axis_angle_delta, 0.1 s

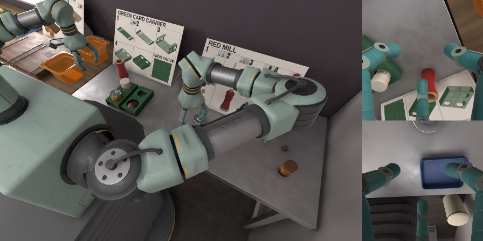R 394 -191 115, 0 1 -100, -59 -81 -1, 69, tips 0 -43 147, 37 21 147, -37 21 147. L 430 386 155, 0 0 -100, 5 100 0, 66, tips 0 41 146, 35 -21 146, -36 -21 147. Base. Camera -11 -361 682, 53 27 -81, 46 -89 0

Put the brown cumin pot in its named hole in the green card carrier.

right position: 0.0 -8.4 0.0; rotation: -0.15 -0.04 -0.99 3.8; gripper: 7.1; thumb: 0.0 -0.1 0.0; index: 0.0 0.0 0.0; middle: -0.1 0.1 0.0
left position: 0.0 0.0 0.0; gripper: 6.6; thumb: 0.0 0.0 0.0; index: 0.0 0.0 0.0; middle: 0.0 0.0 0.0
base: 0.0 0.0 0.0
